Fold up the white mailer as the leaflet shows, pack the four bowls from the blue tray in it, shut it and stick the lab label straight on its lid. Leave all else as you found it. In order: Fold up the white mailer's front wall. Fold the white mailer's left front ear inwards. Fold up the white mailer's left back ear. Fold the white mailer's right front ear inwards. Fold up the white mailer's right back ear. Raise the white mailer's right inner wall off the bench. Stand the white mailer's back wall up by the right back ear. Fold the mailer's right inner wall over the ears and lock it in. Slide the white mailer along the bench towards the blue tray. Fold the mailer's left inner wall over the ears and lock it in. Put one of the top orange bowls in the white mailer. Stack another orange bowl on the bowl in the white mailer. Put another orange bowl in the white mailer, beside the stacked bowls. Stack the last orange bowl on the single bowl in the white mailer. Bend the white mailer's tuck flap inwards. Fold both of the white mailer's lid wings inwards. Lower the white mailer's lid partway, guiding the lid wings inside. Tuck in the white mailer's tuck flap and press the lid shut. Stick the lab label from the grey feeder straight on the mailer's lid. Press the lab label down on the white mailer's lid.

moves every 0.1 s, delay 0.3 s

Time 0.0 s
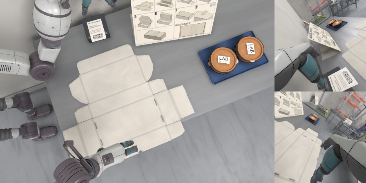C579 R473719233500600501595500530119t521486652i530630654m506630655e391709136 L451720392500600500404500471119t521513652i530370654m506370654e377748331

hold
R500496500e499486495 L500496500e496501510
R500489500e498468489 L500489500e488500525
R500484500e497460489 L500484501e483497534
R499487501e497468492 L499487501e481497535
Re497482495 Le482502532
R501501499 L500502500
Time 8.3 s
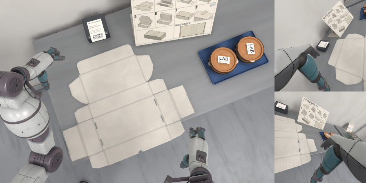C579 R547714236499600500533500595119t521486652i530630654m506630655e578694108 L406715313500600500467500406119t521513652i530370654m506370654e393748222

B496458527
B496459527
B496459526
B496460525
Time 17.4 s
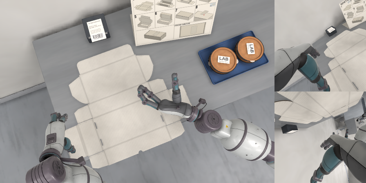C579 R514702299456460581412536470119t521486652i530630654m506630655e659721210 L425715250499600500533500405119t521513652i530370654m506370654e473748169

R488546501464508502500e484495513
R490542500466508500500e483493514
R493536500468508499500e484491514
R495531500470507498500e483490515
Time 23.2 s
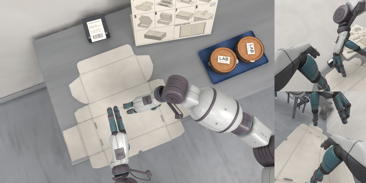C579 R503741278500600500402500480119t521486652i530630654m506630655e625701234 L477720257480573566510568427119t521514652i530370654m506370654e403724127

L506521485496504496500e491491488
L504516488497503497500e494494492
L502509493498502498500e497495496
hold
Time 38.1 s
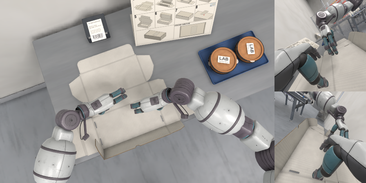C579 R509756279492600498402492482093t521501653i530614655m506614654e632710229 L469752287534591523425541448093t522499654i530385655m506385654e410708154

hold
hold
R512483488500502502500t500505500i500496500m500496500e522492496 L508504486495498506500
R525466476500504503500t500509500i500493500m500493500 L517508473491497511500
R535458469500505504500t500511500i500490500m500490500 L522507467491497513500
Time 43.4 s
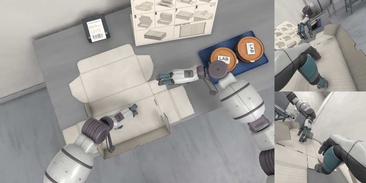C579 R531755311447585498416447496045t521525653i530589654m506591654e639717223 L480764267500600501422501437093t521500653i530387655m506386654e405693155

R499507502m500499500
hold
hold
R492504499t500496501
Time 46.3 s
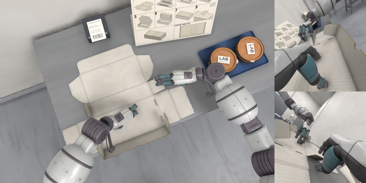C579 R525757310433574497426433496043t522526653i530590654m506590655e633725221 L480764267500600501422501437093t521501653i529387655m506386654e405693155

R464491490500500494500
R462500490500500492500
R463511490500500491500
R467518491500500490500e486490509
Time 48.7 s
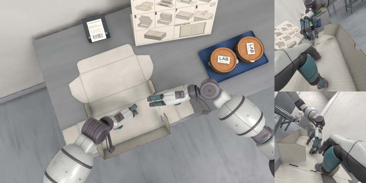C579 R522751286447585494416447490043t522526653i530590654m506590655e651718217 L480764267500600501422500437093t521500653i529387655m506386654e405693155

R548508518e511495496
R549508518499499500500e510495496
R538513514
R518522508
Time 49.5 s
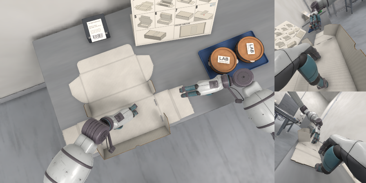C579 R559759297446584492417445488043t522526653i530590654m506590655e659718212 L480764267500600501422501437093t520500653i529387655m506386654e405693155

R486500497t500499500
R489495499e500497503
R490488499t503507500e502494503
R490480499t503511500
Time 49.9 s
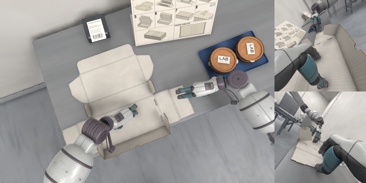C579 R555760296447584493417446488046t520524653i530590654m506590655e659718212 L480764267500600501422501437093t520501653i529387655m506386654e405693155

R487478497t504514499
R483480496t504518499
R479483495t505520498
R475486493499499502500t505522498
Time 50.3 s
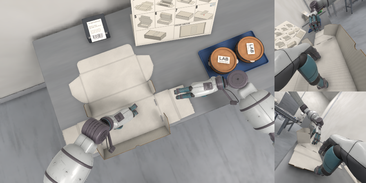C579 R552753295447585493416447488055t519514654i530590654m506590655e660714213 L480764267500600501422501437093t520501653i529387655m506386654e405693155

R472491492t506524497e494500504
R469497492t505521497
R476499495t504510498
R488501498t501503500
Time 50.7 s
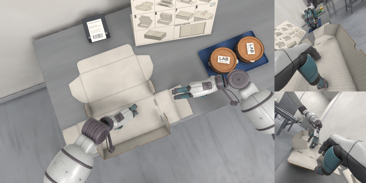C579 R548744293448585493416448487050t520520654i530590654m506590655e660712214 L480764267500600501422501437093t520501653i529387655m506386654e405693155

Rt500498501
Rt499495501
Rt499493501
Rt499493501
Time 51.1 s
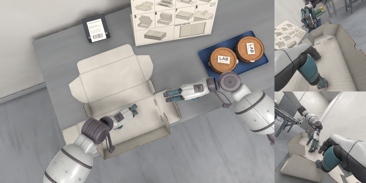C579 R538742290447584492417446487031t524539651i530590654m506590655e658713216 L480764267500600501422500437093t521500653i529387655m506386654e405693155

Rt499493501
Rt499494501
Rt499494501
hold
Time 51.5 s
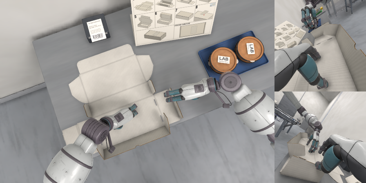C579 R538742290446584492417446487038t523531652i530590654m506590655e658713216 L480764267500600501422500437093t520500653i529387655m506386654e405693155

Rt499495501
Rt499495501
R508500506t499495501
R522493512499500502500
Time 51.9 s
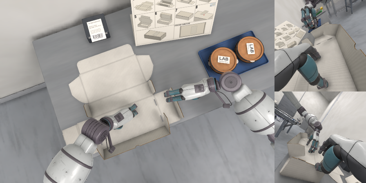C579 R539742290446584492417446487042t522528653i530590654m506590655e658713216 L480764267500600501422500437093t520500653i529387655m506386654e405693155

R533497517499500503500t499497500e509496496
R536510517e507499496
R532525515499500502500t500502499e503506495
R526535513499500502500t501503499e499511495
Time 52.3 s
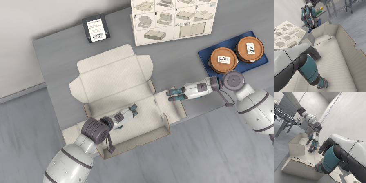C579 R545739292445583492418444487047t521523654i530590654m506590655e661712215 L480764267500600501422500437093t521500653i529387655m506386654e405693155

R512538507499500503500e494516496
R495536500499500505500t500501500e489520496
R478527493499500506500e487521496
R466514489499500506500e488518496
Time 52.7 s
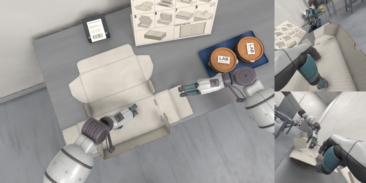C579 R558749297442581491420441488044t521525653i530590654m506590655e660716213 L480764267500600501422501437093t520501653i529387655m506386654e405693155

R466501489499500506500e491513498
R476491493499500505500
R483481496499500504500
R483474496
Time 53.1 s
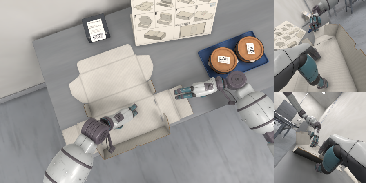C579 R547757293435575490426434488044t521526653i530590654m506590655e655724211 L480764267500600501422501437093t520501653i529387655m506386654e405693155

R480472495t501502500
R476473493500499500500e500491506
R472478492t501504500e497492507
R470481492e493495507
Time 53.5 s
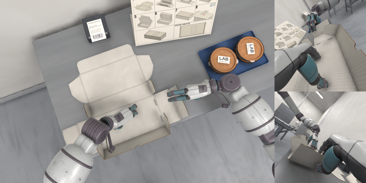C579 R540748290432572489429431489046t521524653i530590654m506590655e655723212 L480764267500600501422501437093t520501653i529387655m506386654e405693155

R475485504501498496500e485490515
R484487525502495490500t500503500e473476528
R489491538503494483500
R488494539504494479500
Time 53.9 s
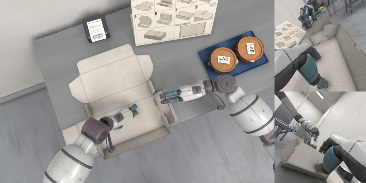C579 R530738287432573489428431488045t521525653i530590654m506590655e654720214 L480764267500600501422501437093t520501653i529387655m506386654e405693155

R484500534505494477500
R480505528504494476500
R475511520502493475500
R473516512500493475500t500499500
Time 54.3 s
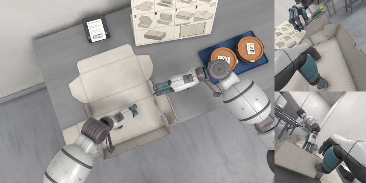C579 R525734300453588488415452477042t522527653i530590654m506590655e635704231 L480764267500600501422501437093t521501653i529387655m506386654e405693155

R476523506499495479500t500498500e447477514
R483531503499497486500
R491528503500498492500
hold
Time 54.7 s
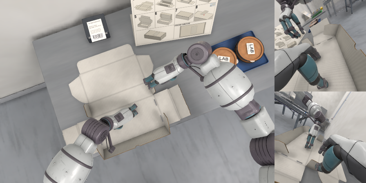C579 R516739306486598486407482467042t521527653i530590654m506590655e610692239 L480764267500600501422501437094t521501653i529387655m506386654e405693155

R499504503
hold
hold
hold
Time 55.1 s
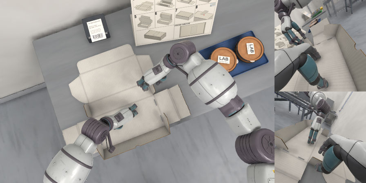C579 R513747307496599486407491465044t521526653i530590654m506590655e604692240 L480764267500600501422501437094t521501653i529387655m506386654e405693155

R499504502
R498505503
R497505504
R497504504
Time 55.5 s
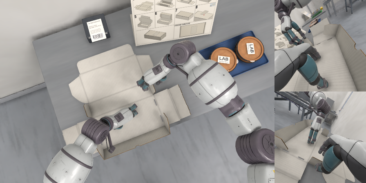C579 R513747306496599486407492465044t521526653i530590654m506590655e604692240 L480764267500600501422501437094t520501653i529387655m506386654e405693155

hold
hold
R500505502t500502500i500499500m500499500
R499507502t500505500i500496500m500495500
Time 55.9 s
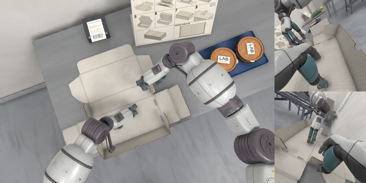C579 R512748307496599486407491465044t521526653i530590654m506590655e602693240 L480764267500600501422501437094t521501653i529387655m506386654e405693155

R499509502t500506500i500495500m500495500
R499509502t500505500i500495500m500495500
R499509502t500505500i500495500m500495500
R499508502t500504500i500495500m500495500
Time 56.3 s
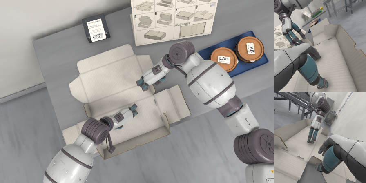C579 R512749307496599486407491465038t521529653i530587655m506587655e603693240 L480764267500600501422501437094t520501653i529387655m506386654e405693155

R499508502t500504500i500495500m500495500
R499509502t500505500i500495500m500495500
R499509502t500505500i500495500m500495500
R499509502t500505500i500495500m500495500
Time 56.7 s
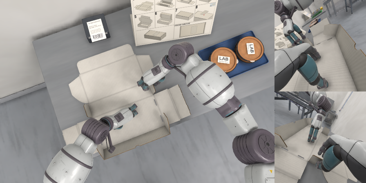C579 R512751307496599486407491465026t522535653i530581655m506581655e602694239 L480764267500600501422501437094t520501653i529387655m506386654e405693155

Rt500505500i500495500m500494500
Rt500505500i500495500m500494500
Rt499505500i500495500m500494500
Rt499505500i500495500m500494500
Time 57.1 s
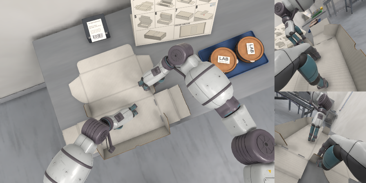C579 R512754307496599486407491465014t522541654i530575655m506574655e601695239 L480764267500600501422501437094t520501653i529387655m506386654e405693155

Rt500506500i500494500m500495500
Rt500502500i500496500m500499500
Rt501510496i500495497m500497497
Rt502519492i499490495m501493496
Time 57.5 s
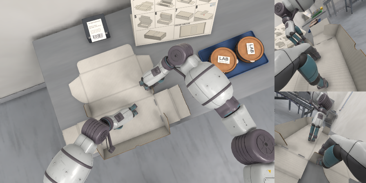C579 R512754307496599486407491465001t521546654i530568655m506567655e601696239 L480764267500600501422501437094t520501653i529387655m506386654e405693155

Rt503526489i499486493m501491495
Rt503524490
Ri500485494
hold
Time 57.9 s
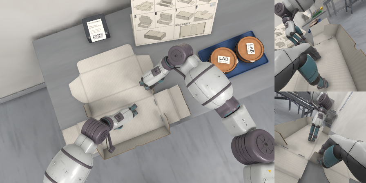C579 R512754307496599486407492465000t521548653i530566654m506567654e601696239 L480764267500600501422501437094t521501653i529387655m506386654e405693155

R499501502m500491496
R499500502
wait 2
R502496493502500501500 L499519499498499500500
R506492484505500502500e544502496 L498519499498498500500
R510492479511500504500 L498519499499497500500
R509495478516500507500 L497519500499496500500
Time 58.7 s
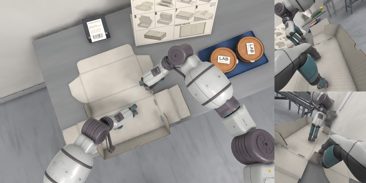C579 R512754307496599486407492465000t522549653i531566654m505566654e604696239 L480764267500600501422501437094t520501653i529387655m506386654e405693155

R508497478518500508500 L496519500499496500500
R508499478518499508500 L495519501499495500500
R508501478519499508500e552507480 L495519501499495501500
R508503478519499508500e549506479 L495518501499495500500t502494501m498500501
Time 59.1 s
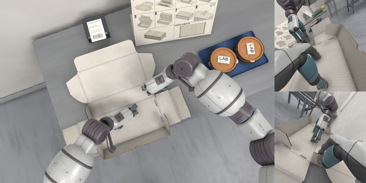C579 R515751300491600503407492464000t520548653i531566654m505566654e623698236 L481764267500600501424501435095t519502653i530387655m507386654e404693155

R508506477519499508500e545507478 L495518501499495500500t502493501i499501500
R507509478519499508500e541509477 L496518501498495500500t501492501
R507512479519499508500e537509476 L496518501499495500500t502491501i500502500
R507515479518499508500 L495518502499495501500t502491501
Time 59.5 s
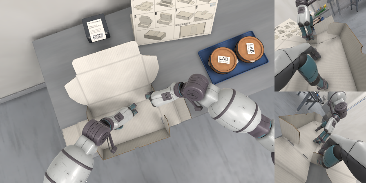C579 R518751293480593531408493462000t520548653i531566654m505566654e644701228 L480764268500600501427501432097t520504653i530386655m508386653e404693155

R507518479514499506500 L495518502499495501500
R506520481509499504500 Lt502492501i499501500
R503523488504499502500t506524490 L496518501498496500500t503493501
R501524495 L495515501499498500500i498500500
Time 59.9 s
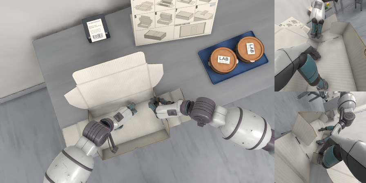C579 R521753286470577557409494460000t520548653i531566654m505566654e660704219 L480764268500600501430501428097t519504652i531386654m508386653e404692154

R500521499 L494499498501501498500t503494501
R500518501t506524491 L493483496502503496500m498501501
L495480499502502496500
L498489500t501500500i500499500
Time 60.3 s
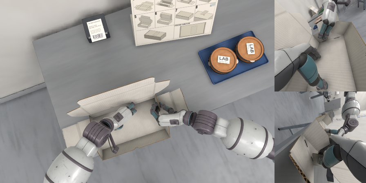C579 R522758281466569564409493459000t519549652i531566654m505566654e665708214 L479764268500600501432501427097t518503652i530386654m508385654e404692154

R500511502 Lm500499500
Lt500501500
hold
R499501501500500500500
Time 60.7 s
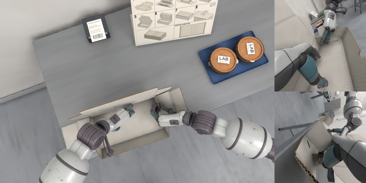C579 R522760281466569564409493459000t519549652i531567654m505566654e665708213 L478758266504600504430505429092t521498653i529386654m506386654e401691150

hold
R499503501
L500500500
hold
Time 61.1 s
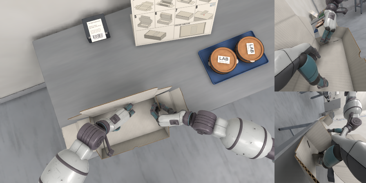C579 R522759281466569564409493459000t519549652i531567654m505566654e665708213 L478759266504600503430505429093t521499653i529385654m506385654e401692150

Lt500499500i500502500m500501500
R500507500 L495487495502502497500t500495500i500505500m500504500
R500510500 L489467488505504492500t500492500i500508500m500508500
R500512499 L484461484505501486500t500490500i500510500m500510500
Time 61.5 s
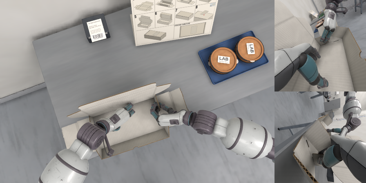C579 R522759281466569564409493459000t519549652i531567654m505566654e665708213 L478758266504600503430505429093t521499653i529385654m506385654e401691150

R500513499 L483472482501496481500t500489500i500511500m500511500
R500513500 L484485484496491477500t500489500i500511500m500511500e486511464
R500512501 L485492486493487474500t500496500i500505500m500505500e489513465
R500512501 L485496486492486473500t500497500i500503500m500505500
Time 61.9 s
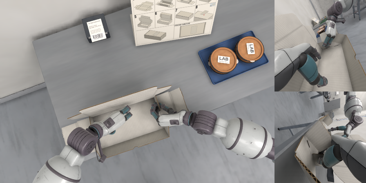C579 R522759280465568564409493459000t519549652i531567654m505566654e665709213 L474746261518598509430519431074t521490653i529396654m506395655e394692138

L484498484491485473500t500497500
L483499482491485472500t500501500m500501500
L483498482492485472500t500495500i500504500m500502500
L485499482492485472500t500499500i500501500m499500500
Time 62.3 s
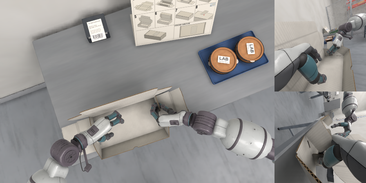C579 R522760280465568564409493459000t518549652i531567654m505566654e665709213 L469741254550586507454533418059t521482653i529403654m506403655e390699123

L486499482492485472500t500496500i500502500m500501500e498517459
L486501482491485472500t499500500i501499500m500499500e500517459
L486501482491485472500t500501500
L488503483492485473500t500501500i500499500
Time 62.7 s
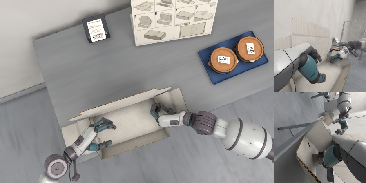C579 R522760280465568564409493459000t518549652i531567654m505566654e665709213 L464738246578562513487535407054t522479653i529406654m505405655e389706105

L489505485492485474500
L488513485494489479500
L482524482497494488500e516530468
L481526489499497494500e516529479
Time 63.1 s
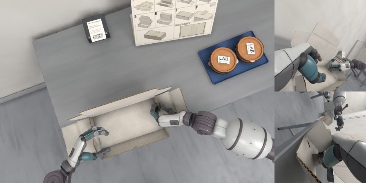C579 R522760280465568564409493459000t518549652i531567654m505566654e665709213 L460737240591535524516525404054t521480653i530405654m506404655e390712093

L487517504e514524497
L492508518e511519512
L494504523e509515517
L494504522e509514517
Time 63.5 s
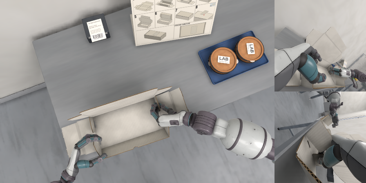C579 R522760280465568564409493459000t518549652i531567654m505566654e665709213 L453744233593517533531515406055t521480653i530405654m506404655e397726081

L493504521e509514517
L492506521e511516517
L493508521e513518517
L496509517t498499500e513516513
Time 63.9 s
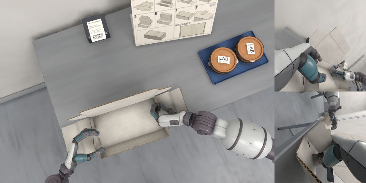C579 R522760280465568564409493459000t518549652i531567654m505566654e665709213 L450746242593517533530514406055t522480653i530405654m506404655e401732088

L499509510t497499500e511514507
L501509505e508510502
L502509503t495500500e506508501
L502509503
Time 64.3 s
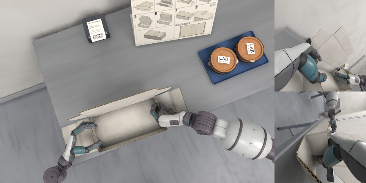C579 R522760280465568564409493459000t518549652i531567654m505566654e665709213 L448747248593517532530514406054t524480653i530405654m506404655e405737094

L502509503t493502499
hold
Lt492503499m498498500
Lt491503499
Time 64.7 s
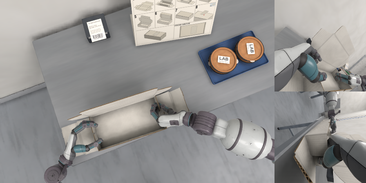C579 R522760280465568565409493459000t518549652i531567654m505566654e665709213 L448748249593518533531515406052t525478654i530405654m507405654e406739094

R499511497497501498500t503512496i499492497m501496498 Lt490504499
R497509489497504497500t500499500i500499500m500499500 Lm497498500
R498505487497504497500i500501500m500501500 Lt489504500m497498501
R501499493 Lt488504500m497497501
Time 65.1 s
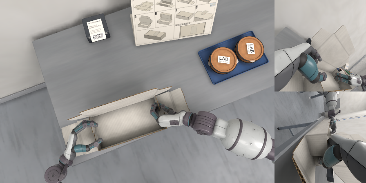C579 R522760280466568564409493459000t518549652i531567655m505567654e665709213 L449748250593518533531515406052t525478653i530405654m507405654e406739095

R505494500t502501500i500501500m500502500
R506495502i500501500 Lt489504499
R507496499498500499500t501496500i500505500m500505500 Lt489503499
R508496493495500499500t502490500i500509500m500508500 Lm497502500
